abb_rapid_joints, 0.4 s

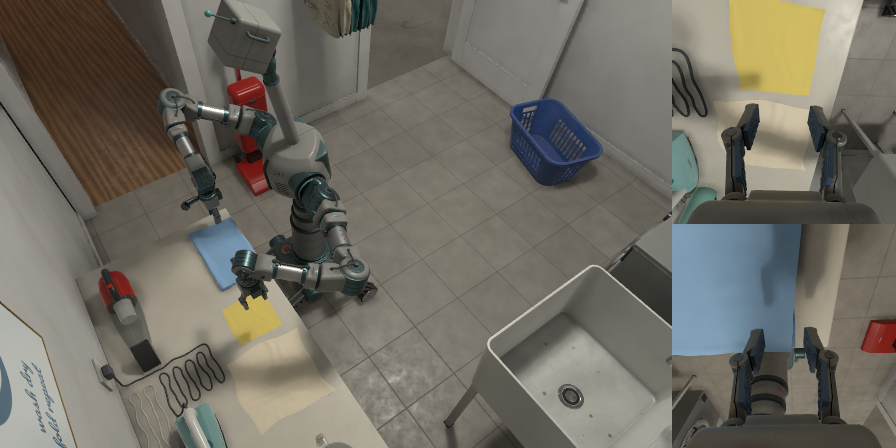R joints 130 27 -115 126 -75 67 -91, 376 -69 833, -1 0 -100, 2 -100 0, 44. L joints 133 77 -105 115 102 -101 -51, 421 397 925, 1 0 -100, -100 -2 -1, 55. Torso joints 204. Base. Camera 596 1156 2310, -32 -51 -80, -85 53 0
T_ROB_R: MoveAbsJ [129.5,27.4,-114.9,126.2,-74.8,67.3,-91.0], vmax, fine, tool0;
T_ROB_R: g_MoveTo 44.2;
T_ROB_L: MoveAbsJ [133.0,77.2,-105.5,114.7,102.4,-101.2,-50.9], vmax, fine, tool0;
T_ROB_L: g_MoveTo 55.2;
Set_torso [203.9];
Set_base [0.0,0.0,0.0];

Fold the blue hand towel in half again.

T_ROB_R: MoveAbsJ [124.7,24.5,-117.1,120.9,-78.7,65.5,-91.4], vmax, fine, tool0;
T_ROB_L: MoveAbsJ [133.0,77.1,-105.4,114.7,102.4,-101.2,-50.8], vmax, fine, tool0;
Set_base [-0.2,0.0,0.0];
